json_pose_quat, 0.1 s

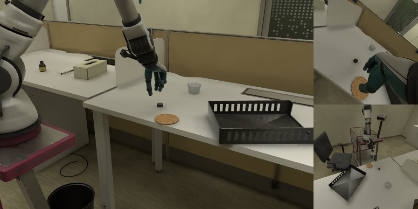R 781 -255 128, 0 0 -100, 100 7 0, 44, tips 15 18 124, 24 77 125, 6 77 125, -10 40 66. Camera -111 -856 504, 77 51 -38, 55 -84 -1
{"arm": {"position": [0.781, -0.255, 0.128], "rotation": [0.000, -0.682, -0.732, -0.002], "gripper": 0.044, "thumb": [0.015, 0.018, 0.124], "index": [0.024, 0.077, 0.125], "middle": [0.006, 0.077, 0.125], "ring": [-0.010, 0.040, 0.066]}}

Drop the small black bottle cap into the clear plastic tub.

{"arm": {"position": [0.826, -0.232, 0.110], "rotation": [-0.005, -0.680, -0.734, -0.004]}}
